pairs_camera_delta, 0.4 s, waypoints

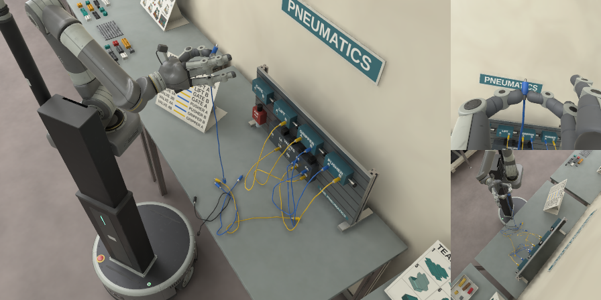R -39 -292 1211, 85 -49 19, 47 57 -67, 6, tips 0 -17 159, 30 95 176, 0 12 161, -30 95 176. Base. Camera 1515, -2 -64 -76

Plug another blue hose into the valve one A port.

position x=+0 y=+0 z=+0 grip=-6 thumb thumb_x=+0 thumb_y=+22 thumb_z=-15 index index_x=+0 index_y=+0 index_z=+0 middle middle_x=+0 middle_y=-33 middle_z=-26 ring ring_x=+0 ring_y=+0 ring_z=-1 | base forward=+0 left=+0 turn_left=+0.0
